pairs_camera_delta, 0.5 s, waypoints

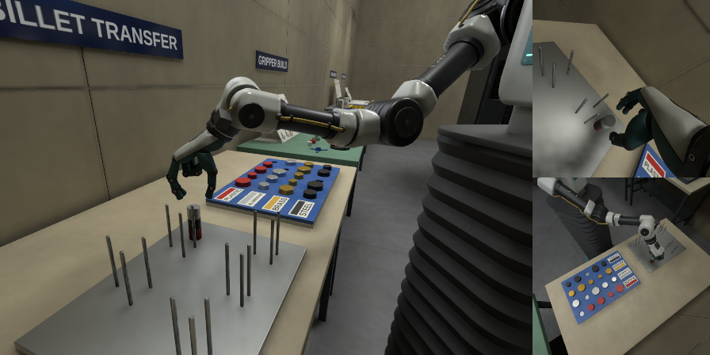R -154 32 576, -2 94 34, -100 -4 5, 45, tips 15 17 124, 24 77 126, 6 76 125, -10 40 66, -22 39 60. Base. Camera 339, 3 -94 -34

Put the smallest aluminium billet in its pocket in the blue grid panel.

position x=-5 y=+13 z=-1 rotation rx=-0.3 ry=-0.6 rz=+0.2 thumb thumb_x=+0 thumb_y=+0 thumb_z=+0 index index_x=-1 index_y=+0 index_z=+0 middle middle_x=+0 middle_y=+0 middle_z=+0 ring ring_x=+0 ring_y=+0 ring_z=+0 little little_x=+0 little_y=+0 little_z=+0 | base forward=+0 left=+0 turn_left=+0.0
